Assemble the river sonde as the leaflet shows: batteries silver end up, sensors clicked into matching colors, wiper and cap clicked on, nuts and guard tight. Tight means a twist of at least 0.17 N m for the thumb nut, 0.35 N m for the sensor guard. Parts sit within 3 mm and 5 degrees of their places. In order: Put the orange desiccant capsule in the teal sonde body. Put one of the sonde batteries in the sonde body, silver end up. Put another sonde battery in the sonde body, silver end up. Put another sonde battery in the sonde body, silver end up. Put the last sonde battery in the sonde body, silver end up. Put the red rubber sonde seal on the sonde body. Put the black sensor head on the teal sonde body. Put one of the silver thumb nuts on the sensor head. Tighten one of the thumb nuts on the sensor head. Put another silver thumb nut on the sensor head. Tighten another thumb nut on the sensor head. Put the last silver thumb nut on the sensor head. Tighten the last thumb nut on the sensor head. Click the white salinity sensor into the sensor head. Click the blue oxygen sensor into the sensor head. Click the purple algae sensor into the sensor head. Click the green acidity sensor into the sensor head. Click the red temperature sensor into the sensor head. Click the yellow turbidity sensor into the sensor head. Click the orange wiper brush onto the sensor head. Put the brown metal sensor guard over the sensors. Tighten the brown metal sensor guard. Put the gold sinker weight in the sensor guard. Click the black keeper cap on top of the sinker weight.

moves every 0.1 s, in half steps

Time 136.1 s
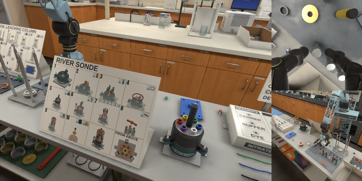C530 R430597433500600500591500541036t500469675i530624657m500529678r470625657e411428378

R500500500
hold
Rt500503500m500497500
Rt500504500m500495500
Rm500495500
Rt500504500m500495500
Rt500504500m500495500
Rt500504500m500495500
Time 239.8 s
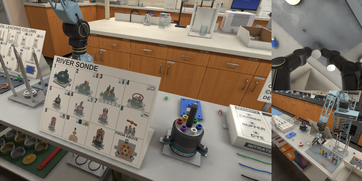C530 R443597429500600500591500541018t500477675i530607670m500519678r470608670e418427377

R500488500i500492505r500496502
R500486500i500493504r500494503
R500488500
R500488500r500494503
R500488500i500498500r500494503
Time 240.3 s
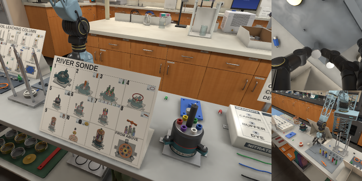C530 R443595429500600500591500541018t500477675i530599675m500518678r470602673e417425375

R500486500
R500490500i500498501r500496502
hold
hold
hold
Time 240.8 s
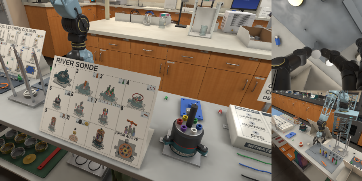C530 R443593429500600500591500541018t500477675i530596676m500518678r470596676e417424375

R503484499
R503466499
R506446500
R514436504
R539434510499498502500
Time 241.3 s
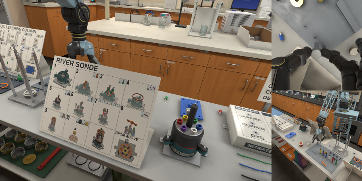C530 R444583429500600500591500541018t500477675i530596676m500518678r470596676e415418369

R566442514499496502500
R586450518500494500500
R593456515500494500500
R598460508500494500500
R605468498500494500500
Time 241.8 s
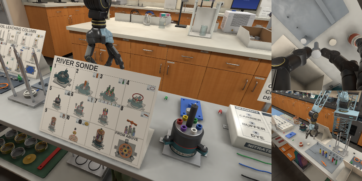C530 R468569433500600500589500546018t500477675i530595676m500518678r470596676e426415364

R605480487500494500500
R602488478500494500500
R603490471500494500500
R606490470500494500500
R604492468500494500500
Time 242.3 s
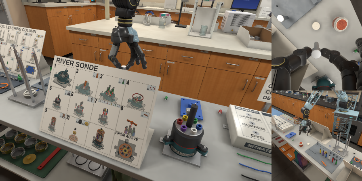C530 R496566426499600500586501551018t500477675i530595676m500518678r470596676e441417361

R604494468501494498500
R603494465501492498500
R602496462500492500500
R602496458500492500500
R602496453499492497500
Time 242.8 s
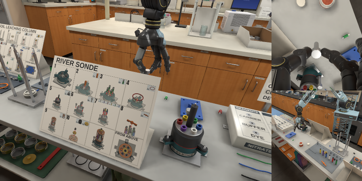C530 R520565417499600500583501556018t500477675i530595676m500518678r470596676e456421356

R599496450499490497500
R597498449500490500500
R597500445500488500500
R596498440501488498500
R592500441501488498500
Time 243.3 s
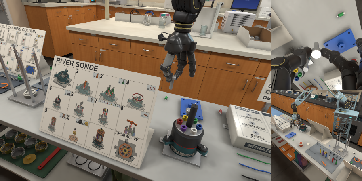C530 R548564402500600499576500565018t500477675i530595676m500518678r470596676e471426349

R592500441500490500500
R593500439500488500500
R591500438498488499500
R584500433499488497500
R576500427501486498500
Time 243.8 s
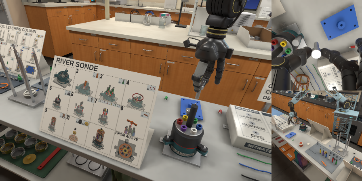C530 R571564385500600499568501573018t500477675i530595676m500518678r470596676e484432340

R561502417500484500500
R544502410500482500500
R524506406501482498500
R508506404501482498500
R497504403500482500500
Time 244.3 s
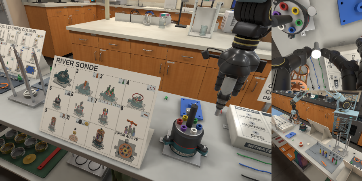C530 R579566361500600499555500583018t500477675i530596676m500518678r470596676e491430326

R491506407498482499500
R479510415498484499500
R465516429499488502500
R453522450499494502500
R448528470
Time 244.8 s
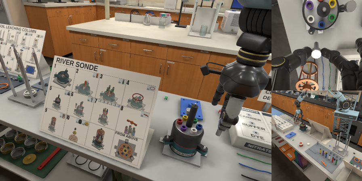C530 R571570343500600499546501589018t500477675i530595676m500518678r470596676e490423316

R456534486
R468534493500500500500
R484532496
R494522500
R497510501
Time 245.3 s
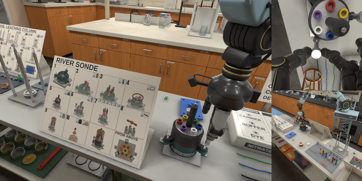C530 R565578342500600499546501589018t500477675i530595676m500518678r470596676e490423316

hold
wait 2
R498502499
R498504499
R498506499
R498506499501500498500
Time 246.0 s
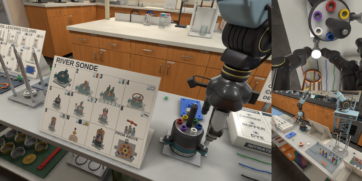C530 R565578342500600499546501589018t500477675i530595676m500518678r470596676e491424316

R498506499
R500506500
R500506500
R500506500
R500506500
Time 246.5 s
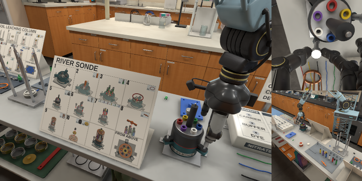C530 R565580342501600499546500589018t500477675i530595676m500518678r470596676e491424316

R500506500
R498506499
R498506499
R498506499
R500506500
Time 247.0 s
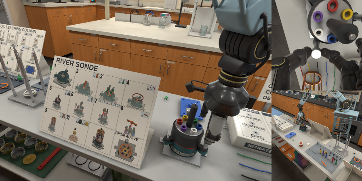C530 R565582342501600499546500589018t500477675i530595676m500519678r470596676e492425317

R500506500
R498498499
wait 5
Rt500512496i500499500m500480492r500499500
Rt500505498m500492497
Rt500499500i500501500m500500501r500501500
Ri500501500m500501500r500501500
Rt500499500
R500500500t500499500m500500499
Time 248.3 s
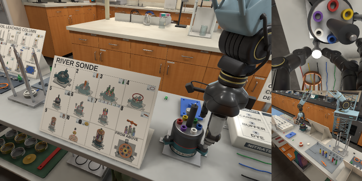C530 R565582342501600499546500589023t500475676i530596676m500522678r470596676e492426317

Rt500498500m500501499
Rt500496500m500503500
Rm500503500
Rt500499500i500507497m500503500r500507497
Ri500516491r500516491
R500500500500494500500i500520487r500516490
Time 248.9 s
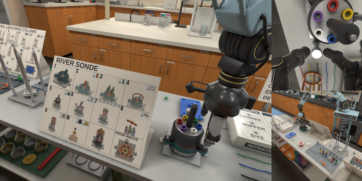C530 R565582342501600499546500589029t500473676i530607671m500525678r470607671e492426317

R501498498502488501500i500516489r500513491
R501498498501484503500i500512491r500513490
R502496496499484502500t500499500i500508493r500511491
R500498500499488502500
Ri500504496
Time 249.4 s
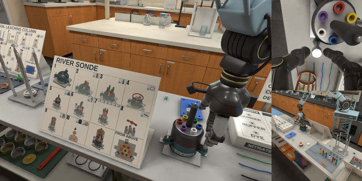C530 R565582341500600500534500594030t500472676i530620661m500525678r470623658e493426314

Rr500502498
Ri500505496
R500500500m500499500
Rt500504500m500495500
Rt500508500
